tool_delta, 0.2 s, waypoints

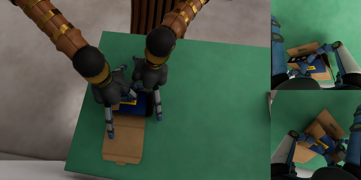R -84 662 229, 17 99 -3, 98 -17 -14, 19, tips 0 -20 163, 146 0 157, 0 19 162, -146 0 157. L 19 677 290, -13 99 -4, 94 14 32, 13, tips 0 16 163, 144 0 160, 0 -16 163, -145 0 158. Base. Camera 708, -3 93 38, 100 3 0

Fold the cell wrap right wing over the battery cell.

R501500504499500500505t500495504i499500500m500500500r500500500 L500500500500500500501t500500500i503500497m500500500r500500500 B500500500
